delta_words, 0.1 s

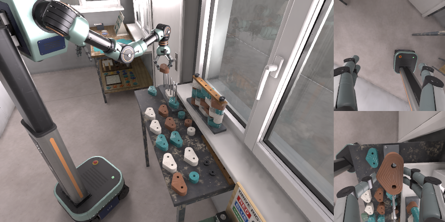R -24 587 1207, 0 100 -1, 95 0 32, 52, tips 0 -34 145, 12 35 146, -12 34 146. L -621 606 1414, 0 100 0, 78 0 -62, 126, tips 0 75 145, 12 -74 147, -12 -74 147. Base. Camera 782, 0 62 78, 100 0 0

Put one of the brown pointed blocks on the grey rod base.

R down 1 close 15t500523494i500483496m500482496 L right 0 B500500500
